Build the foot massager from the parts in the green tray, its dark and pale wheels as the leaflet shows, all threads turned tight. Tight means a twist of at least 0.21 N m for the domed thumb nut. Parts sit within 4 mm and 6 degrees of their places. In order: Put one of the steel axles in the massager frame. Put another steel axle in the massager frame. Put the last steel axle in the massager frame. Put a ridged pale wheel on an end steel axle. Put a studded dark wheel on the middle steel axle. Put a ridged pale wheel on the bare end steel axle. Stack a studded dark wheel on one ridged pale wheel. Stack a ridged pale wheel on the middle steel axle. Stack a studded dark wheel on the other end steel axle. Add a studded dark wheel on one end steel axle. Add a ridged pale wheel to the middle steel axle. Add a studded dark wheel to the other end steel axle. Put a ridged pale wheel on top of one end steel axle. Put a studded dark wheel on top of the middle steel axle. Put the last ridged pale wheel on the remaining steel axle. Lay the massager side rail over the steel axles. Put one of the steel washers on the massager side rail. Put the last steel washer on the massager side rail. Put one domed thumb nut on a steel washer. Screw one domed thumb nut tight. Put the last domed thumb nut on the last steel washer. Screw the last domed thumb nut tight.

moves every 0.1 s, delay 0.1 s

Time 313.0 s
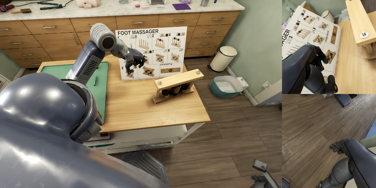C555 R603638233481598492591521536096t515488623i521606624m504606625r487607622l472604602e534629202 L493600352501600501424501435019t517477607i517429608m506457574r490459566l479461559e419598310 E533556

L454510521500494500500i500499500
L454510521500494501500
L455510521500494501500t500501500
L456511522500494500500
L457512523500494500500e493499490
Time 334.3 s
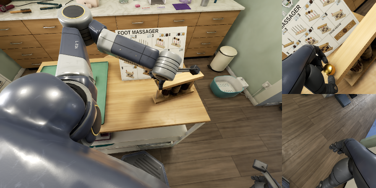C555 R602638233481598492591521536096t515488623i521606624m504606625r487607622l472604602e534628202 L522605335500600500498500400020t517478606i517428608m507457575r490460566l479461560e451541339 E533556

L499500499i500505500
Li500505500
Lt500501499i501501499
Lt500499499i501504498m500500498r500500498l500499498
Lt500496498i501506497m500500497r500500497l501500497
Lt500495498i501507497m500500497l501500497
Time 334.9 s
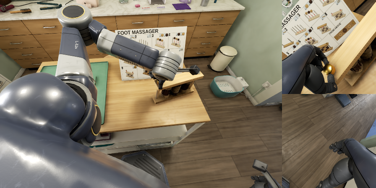C555 R602638233481598492591521536096t515488623i521606624m504606625r487607622l472604602e533628202 L522605336500600500498500400013t517474606i518435608m507457574r490460566l479461560e451541339 E533556

L500499499500501500500t500494498i501508497m500500497r500500497l501500497
L500499499500507500500m500500497r500500497
L500499499500517500500m500500497l500500498
L500499500499532500500m500500497r500500497l500500498e461500490
L500500500499545500500t500495498m500500497l500500498
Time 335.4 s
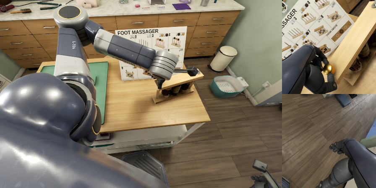C555 R602638233481598492591521536096t515488623i521606624m504606625r487607622l472604602e533628202 L522605336499600500485500401011t518472606i518435608m507457569r490460562l479461555e447541338 E533556

L500500500500548499500e446506479
L500500499500546499500m500500497r500499497l500499498e457503479
L500500499500542500500e470499483
L500500499500537499500
L500499499500535499500m500499498r500499499l500499499
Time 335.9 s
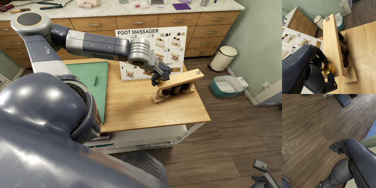C555 R603637233481598492591521536096t515488623i521606624m504606625r487607622l472604602e534629202 L523605336499600500416499446011t518472606i518435608m507456565r490460558l478460552e423542329 E533556

L500499499500536499500e494520499
L500500499500537500500e501521504
L501500499500538500500r500498499l500499499
L501500499500543500500e521529514
L500500499500549500500
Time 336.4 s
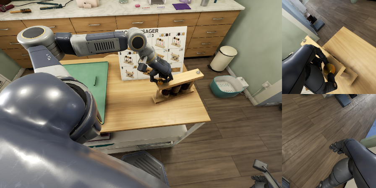C555 R603637233481598492591521536096t515488623i521606624m504606625r487607622l472604602e534629202 L523605336500600500401500513011t518472606i517435608m507455563r490459557l478459551e422553329 E533556

L500500499500552500500e539515519
L500500498500553500500
L500500498501553500500e550500517
L500500498501552500500
L500500498500542500500e543495509
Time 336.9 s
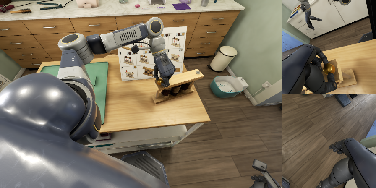C555 R602638233481598492591521536096t515488623i521606624m504606625r487607622l472604602e533628202 L523605336500600500455501589011t518472606i517435608m507455563r490457556l478458551e443561338 E533556

L500500499500529501500t499496498i501507497
L499499499501516501500t499498499i500503499
L499499499501506500500t500501500i500499500
Lt500502500i500498500
Lt500504500i500497500
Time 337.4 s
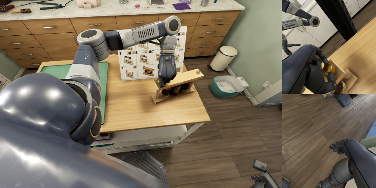C555 R602637233481598492591521536096t515488623i521606624m504606625r487607622l472604602e533628202 L523605335500600500502500600012t518472606i517435608m507455563r490457556l478458551e456559341 E533556

Lt499504500i499497499
Lt499504500i499496500m500501504r500500503l501502503
Lt499502500m500502507r500501504l500501503
L500500499500499500500i500498500m500502507r500502507l501502506
L500500499500494500500m500500506l500501503
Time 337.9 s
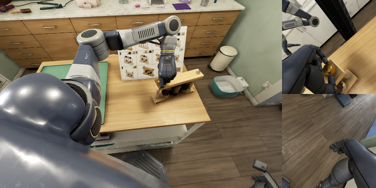C555 R602637233481598492591521536096t515488623i521606624m504606625r487607622l472604602e533629202 L523605335500600500502500600019t517478607i517429608m507457566r490458558l478459553e456559341 E533556

L499500499500486500500m500499505r499500503e488499499
L499499500500471500500r500500502l500500502
L499499500500456500500r500500502e460505492
L498499500500449500500
L498499500500447499500r500500502l500500502e450499483
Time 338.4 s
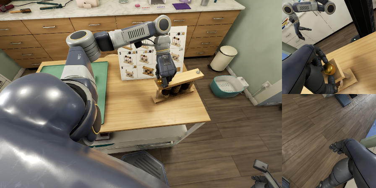C555 R602637233481598492591521536096t515488623i521606624m504606625r487607622l472604602e533629202 L523605336499600500460500592020t517478606i517428608m507457574r490459564l478460557e444560339 E533556

L499499500501447499500r500501501
L499499500501448500500l501500501e461484481
L500499499500453499500e470473483
L500499498500459499500e481461486
L499500499500462499500
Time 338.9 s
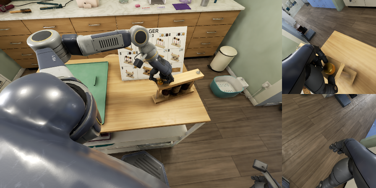C555 R603637233481598492591521536096t515488623i521606624m504606625r487607622l472604602e534629202 L523605336499600500402499518020t517478606i517428608m507457574r490460566l479460559e423553330 E533556

L499500498500464499500e498476494
L499499498500466500500e502498501
L499499499500466500500e507513507
L499500499500463500500e516511512
L500499499500460500500
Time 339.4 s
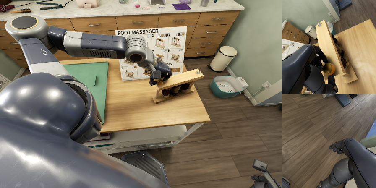C555 R603638233481598492591521536096t515488623i521606624m504606625r487607622l472604602e534629202 L522605336500600499413499452020t517478606i517428608m507457574r490460566l479460559e421545328 E533556

L500499499501458500500e539492518
L500499498501453501500
L500499498500453501500e557493519
L500499499500463501500
L499499499501477501500
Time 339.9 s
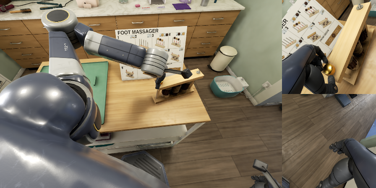C555 R603637233481598492591521536096t515488623i521606624m504606625r487607622l472604602e534629202 L522605336501600499477500403020t517478606i517428608m507457574r490460566l479460559e443543338 E533556

L499500498500490501500
L499500498500497501500
hold
hold
Lt500495500i500505500
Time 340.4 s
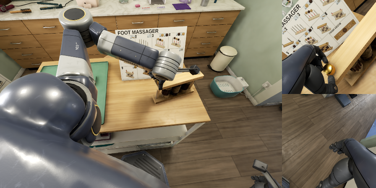C555 R602637233481598492591521536096t515488623i521606624m504606625r487607622l472604602e534629202 L522605336500600500498500400020t517478606i517428608m507457574r490460566l479460559e451543339 E533556

hold
Li500505500
Lt500499500i501505500
Lt500503500i501505500
Lt500501499i500502499
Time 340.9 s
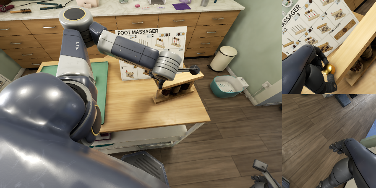C555 R602638233481598492591521536096t515488623i521606624m504606625r487607622l472604602e534629202 L522605336500600500498500400013t517474607i517434608m507457574r490460566l479460559e451543339 E533556

Lt500497498i500503498m500500498r500499498l500500498
Lt500494498i501505497m500500497r500500497
L499499498500503500500m500500497r500500497l500500497
L500499499500510500500t500494498i501508497m500500497r500500497
L500499500500521500500m500500497r500500497l501499498
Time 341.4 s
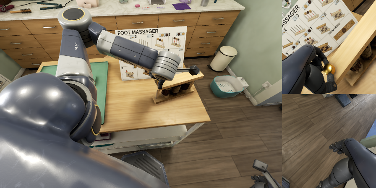C555 R602638233481598492591521536096t515488623i521606624m504606625r487607622l472604602e533628202 L522605336499600500494500400012t517473606i518436607m507456571r490460563l479460557e450543339 E533556

L500499500500537499500m500500497r500500497l501499498e455500487
L500499500500546499500t501494498m500500497r500500497l500499498
L500500500500545500500e451503480
L500500500500542500500m500500497r500499497l500500498e463496480
L500500499500539500500
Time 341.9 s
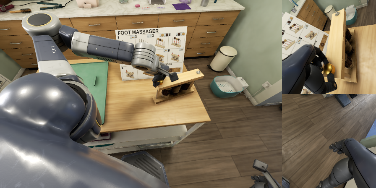C555 R603637233481598492591521536096t515488623i521606624m504606625r487607622l472604602e534629202 L523605336499600500429499430011t518472607i517435608m507456567r490460559l479459554e429544332 E533556

L500500499500537499500m500500497l500499498
L500499499499536499500
L500500499499536499500m500499498r499499499l500499499e496519500
L500500499500537500500
L501500499501538500500e511526510
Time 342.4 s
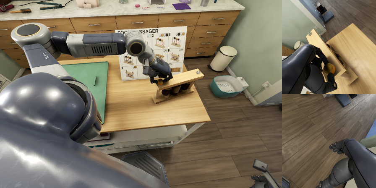C555 R603637233481598492591521536096t515488623i521606624m504606625r487607622l472604602e534629202 L523605336500600499400500493011t518472607i517435608m507456563r490459557l478458551e420549327 E533556

L500500499500543500500t499495497r500498499
L500500499500550500500e531522517
L500500498500553500500
L500500498500553500500e547505519
L500500498501552500500
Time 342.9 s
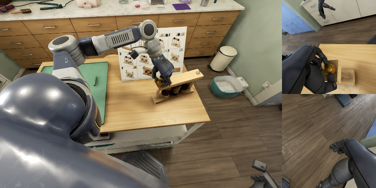C555 R602638233481598492591521536096t515488623i521606624m504606625r487607622l472604602e533628202 L523606336500600499432500574011t517472606i517435608m507455563r490457556l478458551e433562335 E533556

L500500498501551500500e550494513
L500500498500541500500
L499499498500528500500t500496498i501507497
L499499499500515500500t500498499i501503499
Lt500501500i500499500
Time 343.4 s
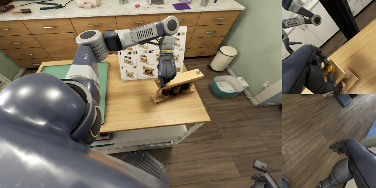C555 R602637233481598492591521536096t515488623i521606624m504606625r487607622l472604602e533628202 L523605335500600499501501600011t517472606i517435608m507455563r490457556l478458551e455560341 E533556

Lt500502500i500498500
Lt499504501i499497500
L499500499501500500500t499505501i499496499
Lt499504500i499496500m500501505r500501502l500500502
Lt500502499m500501506r500502506l501502505
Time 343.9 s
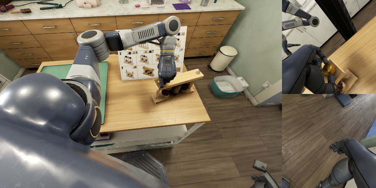C555 R602637233481598492591521536096t515488623i521606624m504606625r487607622l472604602e533628202 L523605335500600500502500600017t517476607i517431608m507455563r490457556l478458551e456560341 E533556

L500499499500499500500t500500499i500499500m500500506r500502504l500501503
L500499499500493500500m500500506r500502506l501502505e496497500
L500499499500484500500m500500505r500501505l500501504
L499500500500469500500m500500504l501502503
L499500500500455500500l500500502e457504491
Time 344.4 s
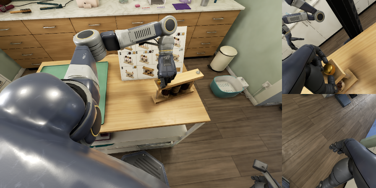C555 R602638233481598492591521536096t515488623i521606624m504606625r487607622l472604602e533628202 L523605335500600500490500600020t517478606i517429608m507456572r490460563l479460557e453559341 E533556

L498499500500449500500r500500501l500500501
L498499500500448500500r500500501l500500501e451500483
L499499500501448499500
L500499500501448499500e461484481
L500499499500453499500e472473484
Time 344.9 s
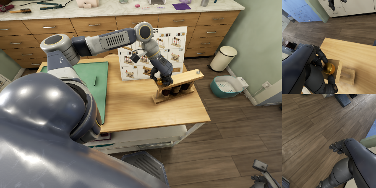C555 R603638233481598492591521536096t515488623i521606624m504606625r487607622l472604602e534628202 L523606336499600500414499551020t517477606i517429608m507456574r490460566l479461560e429560333 E533556

L499499498500459499500e483462487
L499500498500463500500
L499500498500465500500e498469494
L499500498500466499500e501492499
L499499499500465500500e506514507
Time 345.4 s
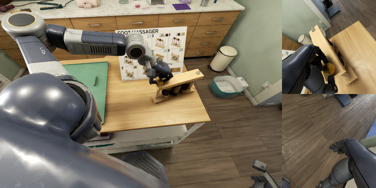C555 R603638233481598492591521536096t515488623i521606624m504606625r487607622l472604602e533628202 L522606336499600500405499469020t517477606i517429608m507456574r490460566l479461560e421542327 E533556

L499499499500462500500e517516513
L500499499501459500500
L500499499501455500500
L500499499500451501500e556494522
L500500498500455501500
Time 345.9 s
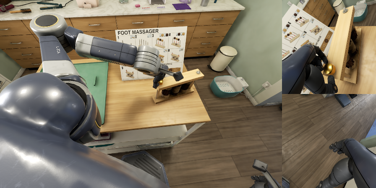C555 R603637233481598492591521536096t515488623i521606624m504606625r487607622l472604602e534629202 L522605336500600500447500415020t517477606i517429608m507456574r490460566l479461560e432545334 E533556

L500500498501466501500
L499500498500479501500e526498506
hold
hold
L499499499
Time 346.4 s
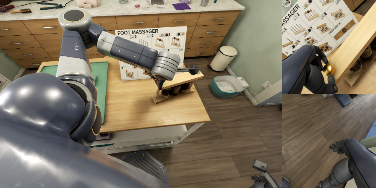C555 R602638233481598492591521536096t515488623i521606624m504606625r487607622l472604602e533629202 L522605336500600500497500400020t517477606i517429608m507456574r490460566l479461560e450544339 E533556

hold
Lt501495500i501505500
hold
Li500505500
Lt499502500i500505500
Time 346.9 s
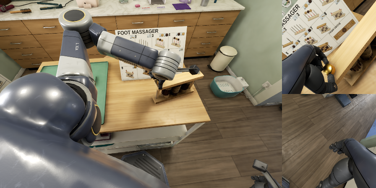C555 R602638233481598492591521536096t515488623i521606624m504606625r487607622l472604602e533629202 L522605336500600499497499400014t517474606i518433608m507456574r490460566l479461560e450544340 E533556

Lt499502499i500501499
Lt500498499i501503498m500500499r500500499l500500499
Lt500494498i501505497m500500497r500500497l501500497
Li501506497
L500499499501504500500t501494498i501507497m500500497r500500497l501499497
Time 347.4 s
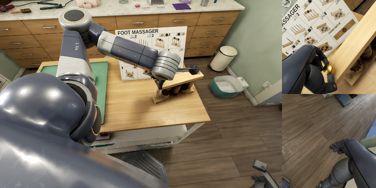C555 R602638233481598492591521536096t515488623i521606624m504606625r487607622l472604602e534628202 L522605335500600499497499400012t517473606i518435607m507456572r490460564l479461558e450544339 E533556

L500499499501511500500i501508498m500500497r500500497l501499497
L500499500500524500500m500500497
L500499500499540500500m500500497r500500497l500500498e451502486
L500500500500547500500t500494498m500500497r500500497l500500498
L500500500500544500500e454501480
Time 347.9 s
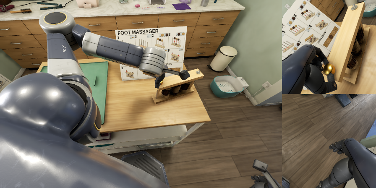C555 R603637233481598492591521536096t515488623i521606624m504606625r487607622l472604602e534628202 L522605336499600499453499412012t518473606i517435608m507456567r490460560l479460554e438544336 E533556

L500500499500541500500m500500497r500499498l500499498e465496481
L500500499500539500500
L500500499499537499500
L500500499499536499500m500499498r499499499l500499499
L500500499500537499500e500519501
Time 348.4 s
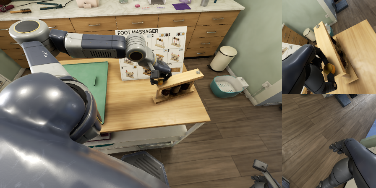C555 R603638233481598492591521536096t515488623i521606624m504606625r487607622l472604602e534629202 L523605336499600500405499469011t518472607i517435608m507456564r490459557l479459552e420546328 E533556

L500500499500539500500
L500500499500542500500t499495497r500499499e516526511
L501500499499547500500
L500500498499551501500e537518519
L500501498500553501500
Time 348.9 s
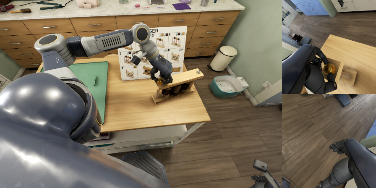C555 R603637233481598492591521536096t515488623i521606624m504606625r487607622l472604602e534629202 L523605336500600500412500548012t518472606i517435608m507455562r490458556l478458551e426559332 E533556

L500501497500553501500e548503518
L500500497500553501500e549495515
L500500498500548501500
L499500498500536501500
L499500498500523500500t500497499i501505498e522496503
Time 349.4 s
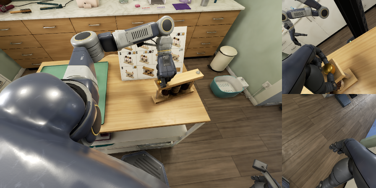C555 R602638233481598492591521536096t515488623i521606624m504606625r487607622l472604602e533628202 L523605335500600500487500599012t517472606i517435608m507455562r490458556l478458551e450561340 E533556

L499500499500511500500t500499500i500501500
Lt500501500i500499500
Lt500503500i500498500
Lt499504501i499497500
Lt499505500i499495499m500501502r500501501l500501501
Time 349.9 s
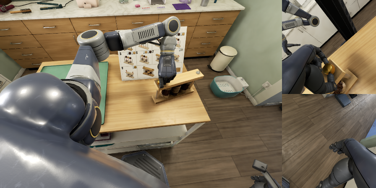C555 R602638233481598492591521536096t515488623i521606624m504606625r487607622l472604602e533628202 L523606335500600500502500600015t517474606i517433609m507455562r490458556l478458551e456560341 E533556

Lm500501506r500503503l500501504
Lt500501499m500501509r500501506l500501503
L500499498500497500500m500501507r500501505l501501506
L500499499500490500500m499500505
L499499500500479500500i500501500m499500503r500500502
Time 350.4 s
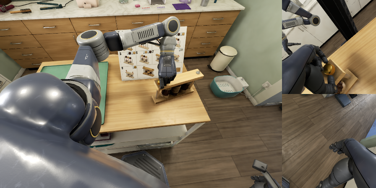C555 R602638233481598492591521536096t515488623i521606624m504606625r487607622l472604602e533628202 L523606335500600500500500600020t516478606i517428608m507457571r490460561l478460555e456560341 E533556

L498500500501463500500r500500502l500500502e465503494
L499500500501452500500r500500502
L498499500500448500500m500500501r500500502e453500486
L499498500500447499500r500500502l500501501
L499499500500447499500e458489481
